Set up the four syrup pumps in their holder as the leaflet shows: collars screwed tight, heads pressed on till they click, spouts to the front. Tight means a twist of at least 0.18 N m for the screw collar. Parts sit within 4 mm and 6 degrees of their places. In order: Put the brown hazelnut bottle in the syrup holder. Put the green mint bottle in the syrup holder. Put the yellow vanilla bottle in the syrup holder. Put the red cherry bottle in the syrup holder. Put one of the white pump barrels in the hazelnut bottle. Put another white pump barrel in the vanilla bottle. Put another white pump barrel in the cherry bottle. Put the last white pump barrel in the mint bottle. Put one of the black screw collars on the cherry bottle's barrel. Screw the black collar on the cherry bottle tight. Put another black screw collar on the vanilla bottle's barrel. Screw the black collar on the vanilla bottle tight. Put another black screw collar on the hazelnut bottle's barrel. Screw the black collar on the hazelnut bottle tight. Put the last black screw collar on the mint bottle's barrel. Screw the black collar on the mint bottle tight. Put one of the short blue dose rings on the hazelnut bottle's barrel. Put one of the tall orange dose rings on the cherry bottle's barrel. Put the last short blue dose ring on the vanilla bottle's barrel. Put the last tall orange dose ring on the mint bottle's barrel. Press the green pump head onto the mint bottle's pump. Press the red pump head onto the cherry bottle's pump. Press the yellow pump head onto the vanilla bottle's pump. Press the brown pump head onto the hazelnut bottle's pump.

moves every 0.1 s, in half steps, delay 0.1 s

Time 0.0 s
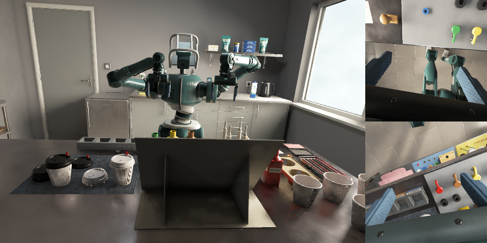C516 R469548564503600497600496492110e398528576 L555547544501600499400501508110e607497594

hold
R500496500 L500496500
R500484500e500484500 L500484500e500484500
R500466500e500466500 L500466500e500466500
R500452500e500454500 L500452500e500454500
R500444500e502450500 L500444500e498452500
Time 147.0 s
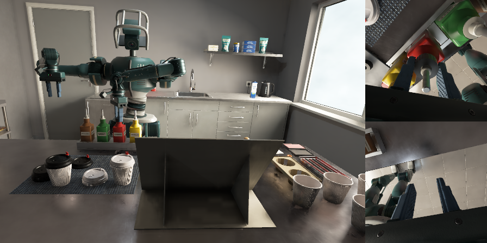C516 R324551538496600503400496493036e285520594 L421577524499600499449500586036e492506528

L500500498498612500500e502506500
L500500498498614500500
L500502498498614500500
L500502498498614500500e502504500
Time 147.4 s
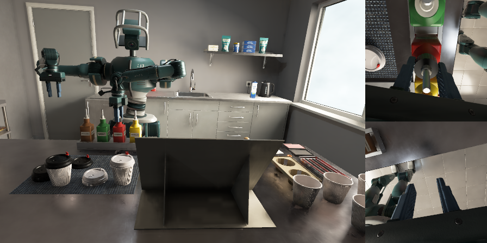C516 R324551538496600503400496493036e285520594 L423577521499600500516500599036e492508528

L500502500498614500500
L498502500498614500500
L498500500500614500500
L500500500500614500500e502504500
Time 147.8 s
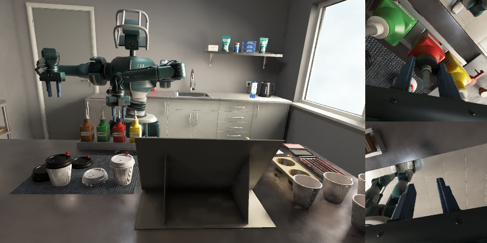C516 R324551538496600503400496493036e285520594 L422577517499600500588500547036e492510528

L500502500500614502500
L500502500500612502500
L500500500500612500500e500504500
L500502500500614500500
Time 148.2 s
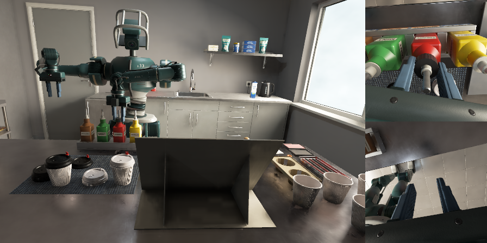C516 R324551538496600503400496493036e285520594 L419577516500600501595501468036e493511527

L500502500500614500500
L500502500500606500500e502504500
L500502500500568500500
L500500500500528500500
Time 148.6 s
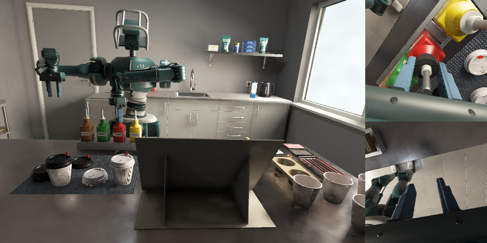C516 R324551538496600503400496493036e285520594 L415577517501600501544501410036e493512527

hold
hold
L500500500500500500514
L500500500500500500511
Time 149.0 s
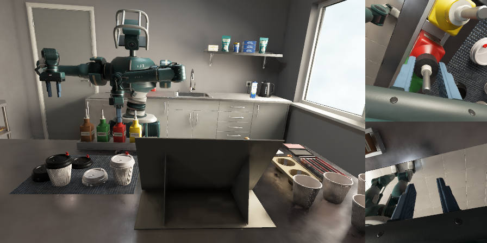C516 R323551538496600503400496493036e285520594 L415577517501600501533501405036e493512527

hold
hold
L500500500500492500500
L500500500500454500500
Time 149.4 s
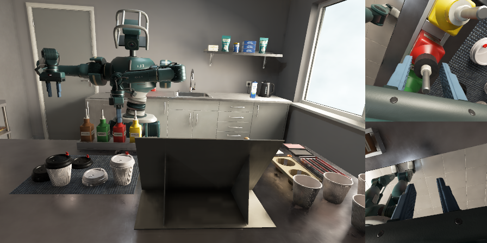C516 R323551538496600503400496493036e285520594 L415577517501600501532501405047e493512527

L500500500500412500500
L500500498500390500500e498492500
L500500498500388500500
L500500500500386500500
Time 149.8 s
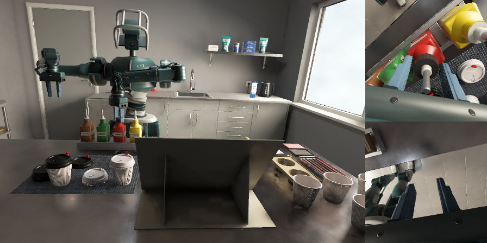C516 R324551538496600503400496493036e285520594 L417577516500600501575501434047e493512527

L500500502500386500500e498496500
L500500500500386500500
L500500500500386500500e496490501
L500500500500386500500
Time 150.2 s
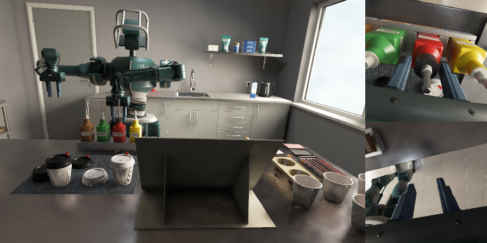C516 R324551538496600503400496493036e285520594 L420577516499600501600501509047e493511527

L500500500500386500500
L500500500500386500500e496490501
L500500500500386500500
L500500500500386500500
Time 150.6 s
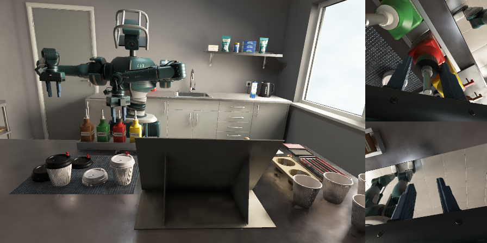C516 R324551538496600503400496493036e285520594 L423577518499600500561501579047e492509528

L500500500500386500500e496492501
L500500500500386500500
L500500500500386500500
L500500500500386500500e496492501
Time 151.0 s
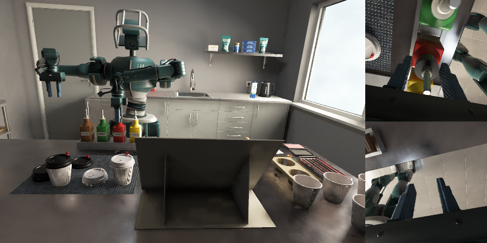C516 R324551538496600503400496493036e285520594 L422577522499600499484501599047e492507528

L500500500500386500500
L500500500500386500500e498484502
L500500500500386500500
L500498500500386500500
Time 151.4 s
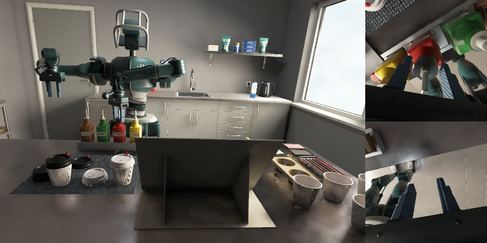C516 R324551538496600503400496493036e285520594 L420577524500600499417501556047e491505528

L500500500500394500500e500488502
L500500500500432500500
L500500500500472500500
hold
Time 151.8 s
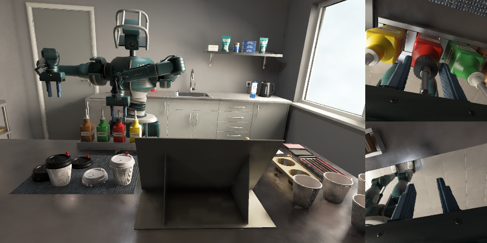C516 R324551538496600503400496493036e285520594 L417577524501600499400501490047e491503528

L500500500500500502460
L500500500500500500460
L500500500500500500460
L500500500500502500463
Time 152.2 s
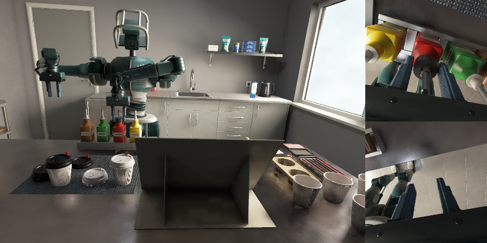C516 R324551538496600503400496493036e285520594 L417577524501600499401501487037e491503528

L500500500500508500500
L500500500500542500500
L500500500500580500500
L500500500500602500500e504506499
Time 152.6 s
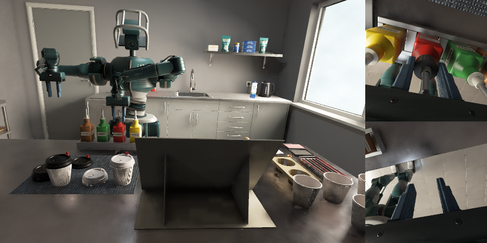C516 R324551538496600503400496493036e285520594 L417577524501600499400501499036e491504528

L500500500500604500500
L500500500500604500500
L500500500500606500500
L500500500500606500500e502504500
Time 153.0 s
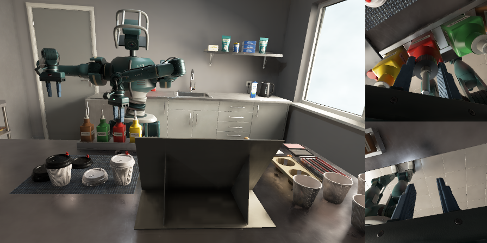C516 R323551538496600503400496493036e285520594 L420577524500600499419500559036e492506528

L500500500500606500500
L500500500498606498500
L500500500498606500500
L502500498500606500500e502504500
